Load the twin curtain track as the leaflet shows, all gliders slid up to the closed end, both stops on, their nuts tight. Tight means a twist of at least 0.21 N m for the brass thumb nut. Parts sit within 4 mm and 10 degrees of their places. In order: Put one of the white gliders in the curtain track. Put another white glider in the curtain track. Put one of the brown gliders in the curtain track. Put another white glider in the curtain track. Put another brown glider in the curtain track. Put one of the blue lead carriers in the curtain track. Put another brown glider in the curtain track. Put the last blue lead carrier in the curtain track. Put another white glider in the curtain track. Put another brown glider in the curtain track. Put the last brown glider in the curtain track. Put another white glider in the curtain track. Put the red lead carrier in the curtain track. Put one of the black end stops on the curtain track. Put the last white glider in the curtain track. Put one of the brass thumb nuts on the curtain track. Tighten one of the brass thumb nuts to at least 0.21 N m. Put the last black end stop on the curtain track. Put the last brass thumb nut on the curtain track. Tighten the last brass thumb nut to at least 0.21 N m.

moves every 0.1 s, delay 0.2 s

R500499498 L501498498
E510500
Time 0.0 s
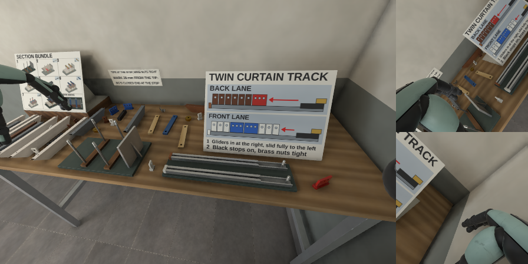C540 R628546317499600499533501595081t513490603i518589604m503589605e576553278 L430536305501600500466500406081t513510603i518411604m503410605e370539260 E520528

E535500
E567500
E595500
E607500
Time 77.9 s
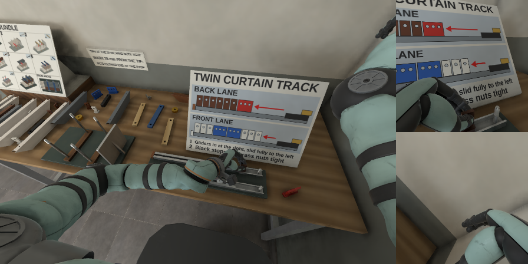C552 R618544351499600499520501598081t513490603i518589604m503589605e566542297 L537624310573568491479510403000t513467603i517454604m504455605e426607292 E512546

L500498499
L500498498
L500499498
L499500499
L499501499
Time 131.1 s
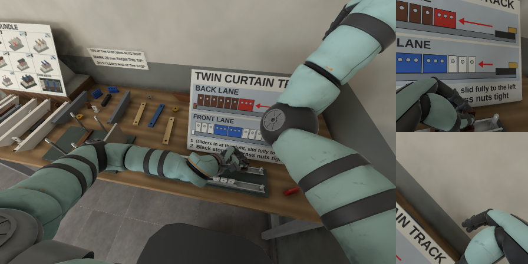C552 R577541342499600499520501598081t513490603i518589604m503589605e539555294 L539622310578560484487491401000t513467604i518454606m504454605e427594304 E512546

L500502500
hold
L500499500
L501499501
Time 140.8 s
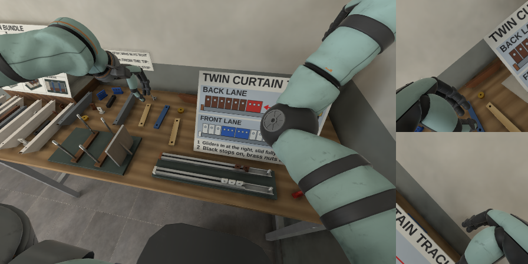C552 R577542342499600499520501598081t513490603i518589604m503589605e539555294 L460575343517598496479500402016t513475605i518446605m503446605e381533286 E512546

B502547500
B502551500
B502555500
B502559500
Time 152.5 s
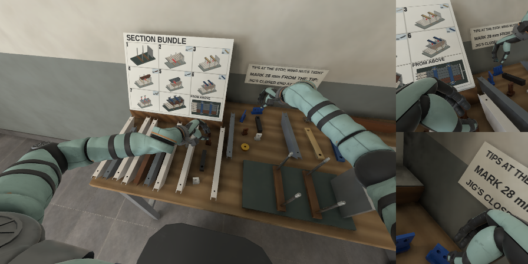C552 R569621383478596515497484599016t512525605i518554605m504553605e594577281 L507621341564577506488517402016t513475605i518446605m503446605e404588297 E512546

R498502499499500500500 L501503500
R498503499498500500500 L502504500499500501500
R498503500498500500500 L502504499
R499503500498501500500 L502503499499499500500
R499503499498501500500 L501503499
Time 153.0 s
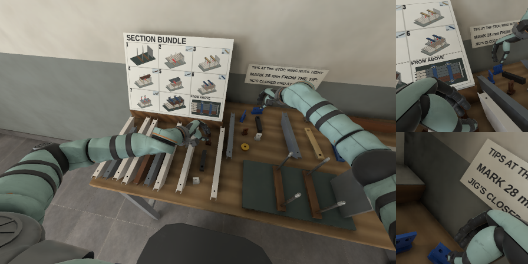C552 R569623383478597513497486599016t512525605i518554605m504553605e592577282 L508622341563577505488516402016t513475605i518446605m503446605e405589297 E512546

R499503499498500499500 L501504500
R498503499 L502504500
R499503499499500500500 L502504499499500500500e503499503
R500503499 L501503499
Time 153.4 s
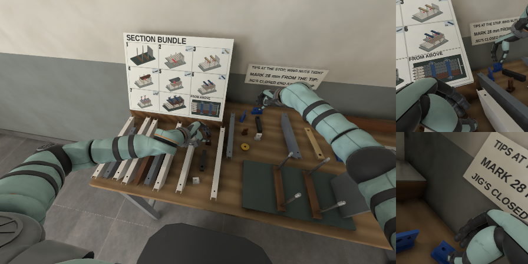C552 R568625383478597511497488599016t512525605i518554605m504553605e590577283 L508625341563577505489516402016t513475605i518446605m503446605e405590297 E512546

R500503498 L501503500
R499503498 L501504499
R499503498 L501504498
R500502499 L501504499
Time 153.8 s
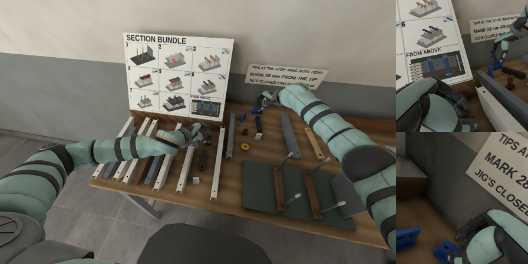C552 R568627384478597510497490599016t512525605i518554605m504553605e588578284 L509627341563577504489515402016t513475605i518446605m503446605e406590297 E512546

R501502499 L500503499
R500500498 L500501499
hold
hold
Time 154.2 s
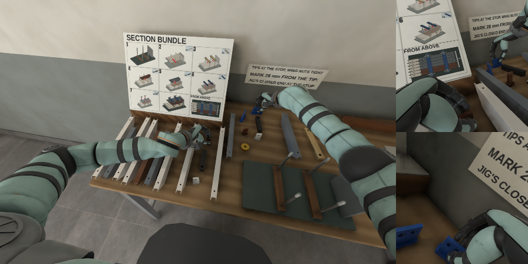C552 R568629384478597510497489599016t512525605i518554605m504553605e588578284 L509629341563577504489515402016t513475605i518446605m503446605e407592296 E512546

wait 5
R500498497t500505500i500496500m500496500 Lt499494500i500505500m500505500
Rt500506500m500495500 Lt499493500
Ri500495500 Li500506500m500505500
Rt500505500i500495500m500495500 Lt500494500i500506500m500506500
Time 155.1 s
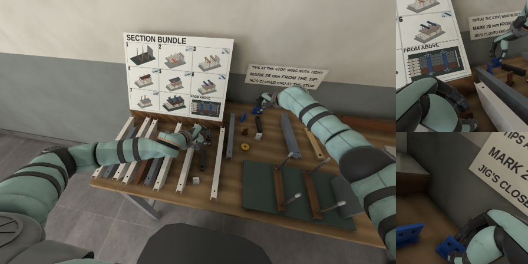C552 R568629383478597510497489599014t513526605i518553605m504553605e588578284 L509629341563577504489515402014t513474605i518447606m503447605e407592296 E512546

Rt500505500i500495500m500495500 Lt500494500i500506500m500505500
Rt500505500i500495500m500495500 Lt500499499i500502499
Rt500503499i500498499m500500499 Lt501494498i499504498m500501499
Rt501507497i500496498m500499499 Lt501489496i499506497m500502498
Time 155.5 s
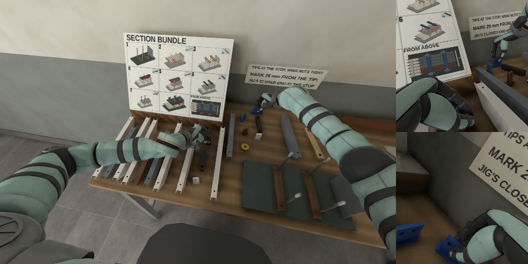C552 R568629383478597510497489599003t513531605i518548606m504547606e588578284 L509629341563577504489515402003t512468606i518453606m503453606e407592296 E512546

Rt501511495i499494497m500498498 Lt501487495i499507497
Rt501510496
Rm500496499 Lt501492497i499506498
Ri500493498
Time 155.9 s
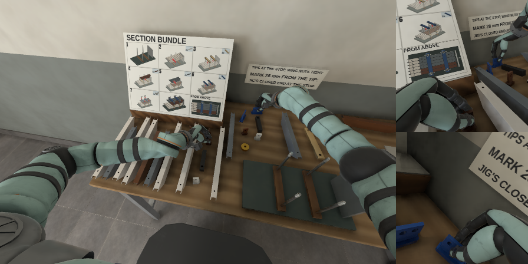C552 R568629383478597510497489599001t512533604i518547605m503547605e588578284 L509629341563577504489515402000t512467605i518453606m503454605e407592296 E512546

Rt501506498i500495498m500498499
hold
hold
R500493498 L500494499
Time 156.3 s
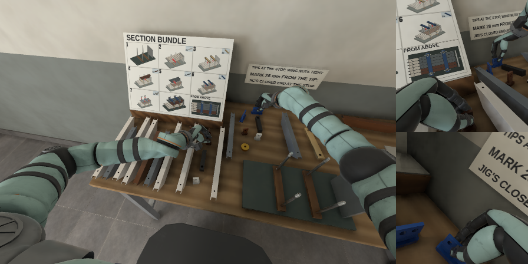C552 R568629383478597510497489599001t512533604i518547605m503546605e588578284 L509629341563577504489515402001t512467604i517453606m503454605e407592296 E512546

R500487497 L499490498
R500481497 L499485498
R499476496 L499481498
R499471493 L499478498
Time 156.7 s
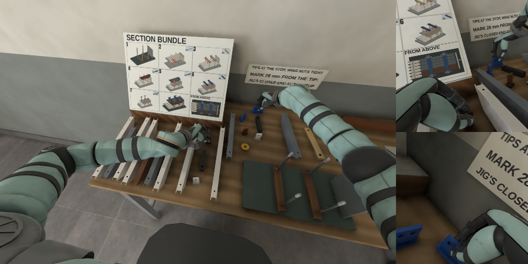C552 R568626383478597510497489599001t512533604i518547605m503546605e589578283 L509627341563577504489515402001t512467604i517453606m503454605e406591297 E512546

R499467489499501500500 L498477498
R500462483t501508498 L496473498e495481509
R500457478499502500500t501509497i500494498m500498499 L494469499500501501500
R500456476499502501500t502510497m500497499 L491466501500502501500
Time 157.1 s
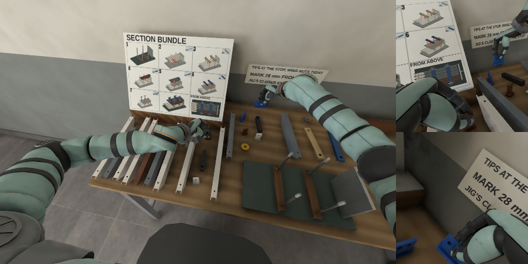C552 R568615381479597510498490599001t512533604i518547605m503546605e595574282 L509619341563577504489515402001t512467604i517453606m503454605e405587299 E512546

R500457474499502501500 L490462502500502500500
R499463470i499493498 L489461502500502500500
R500469465499502500500t501509497 L487462501499502500500
R501478458 L483465502499503500500
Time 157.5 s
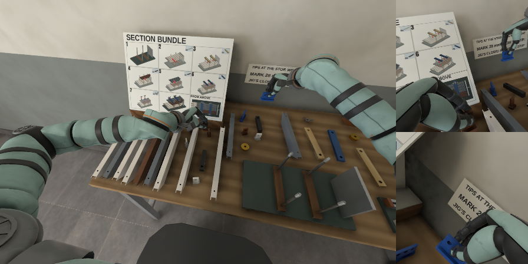C552 R568595369479597510501490599000t513534604i518547605m503546605e609567274 L504602341563578503487515402001t512467604i517453606m503454605e399572302 E512546

R501485453499502501500 L479471504500503500500
R501488451498502501500 L473477506500503500500
R501489450498502500500 L467483508500503500500
R501489450 L464486509500503500500
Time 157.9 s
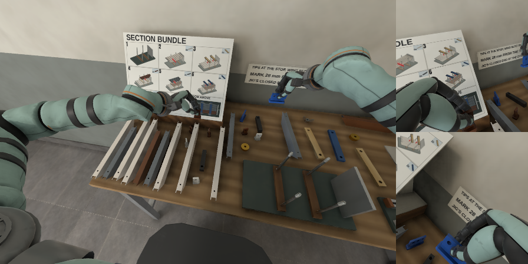C552 R568587354479597511505490599000t512534604i518547606m503546605e617564266 L498590343563578500483514402001t512467604i517453606m503454605e393562300 E512546

R500490452498501501500 L464488509499504500500e481470479
R500492461498502501500 L471490507
R500494472 L479491505500501500500
R501496485 L489495503500501500500t501493498i500507498
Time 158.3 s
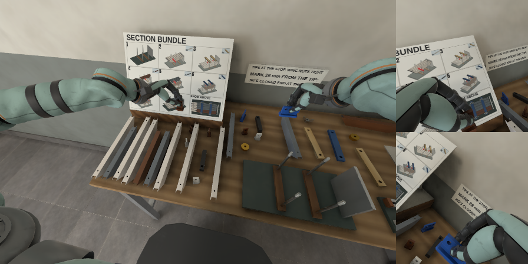C552 R568582331479597510508491599000t512534604i518547606m503546605e628556250 L481583347563578496478513403000t512467604i517453606m503454605e382547290 E512546

hold
Rt501507498i500494498m501498499
Rt501506498i500495498 Li500506498
hold
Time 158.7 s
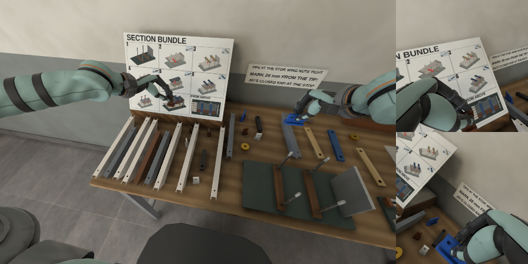C552 R569581326479597510509492599000t512534604i518547606m503546605e629555248 L477582349563578496477513404000t512467604i518454606m503454605e381545288 E512546

Rm500499499
L500499497
hold
L500499498
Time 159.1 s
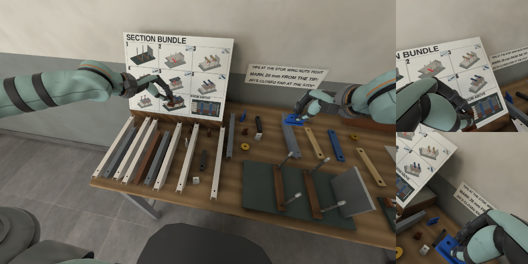C552 R569581325479597509508492599000t512533604i518546605m504546605e629555248 L477582348563578496477513404000t512467605i518454606m503454605e381545288 E512546

hold
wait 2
B499497500
B498491500
B497484500
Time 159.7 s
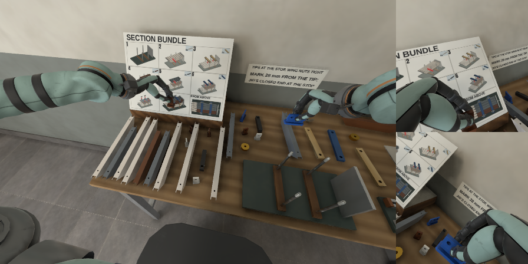C552 R569581325479597509508492599001t512533604i518546605m504546605e630555248 L477582348563578496477513404000t512467605i518454606m503454605e381545287 E512546

B496478500
B495472500
B493466500
B492460500
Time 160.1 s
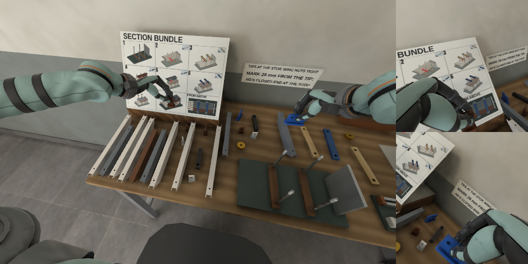C552 R569581325479597509508492599001t512533604i518546605m504546605e631555247 L478582348563578495477513404000t512467605i518454606m503454605e382545287 E512546

B491455500
B490450500
Rt502506498i499495498 B490445500
B489442500
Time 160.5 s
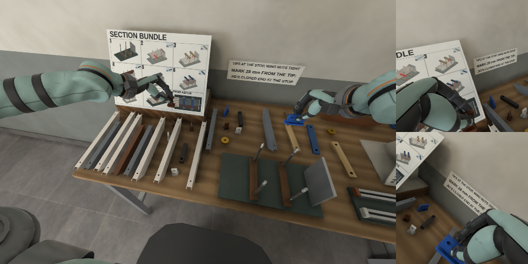C552 R569581325479597509508492599001t512533604i518546605m504546605e630555247 L477582348563578496477513404000t512467605i518454606m503454605e381545287 E512546

B488438500
B487435499
B487433499
B487431500
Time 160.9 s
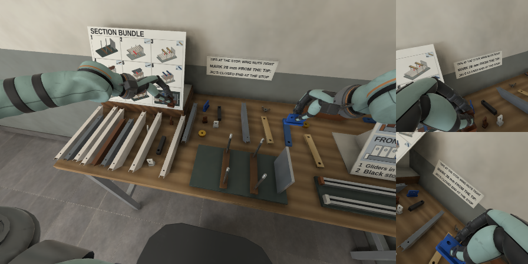C552 R569581325479597509508492599001t513533604i518546605m504546605e633555246 L477582348563578496477513404000t512467605i518454606m503454605e385545286 E512546

B486430500
Lt502492498m500501500 B486430500
B487429500
B487430500
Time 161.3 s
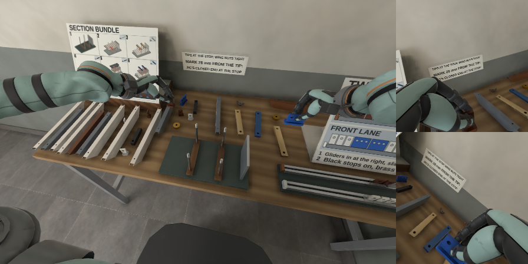C552 R569581325479597509508492599001t513533604i517547605m504546605e633555246 L477582348563578496477513404000t512467605i518454606m503454605e384545286 E512546

B486431500
B487434500
B488436500
B488439500
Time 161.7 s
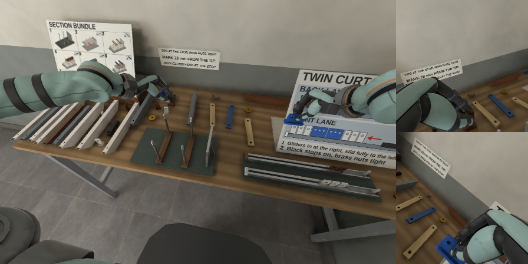C552 R568581325479597509508492599001t513533604i517547605m504546605e632555247 L477582348563578496477513404001t512467605i518454606m503453606e384545286 E512546

B489442500
B490447500
B490451500
B491456499
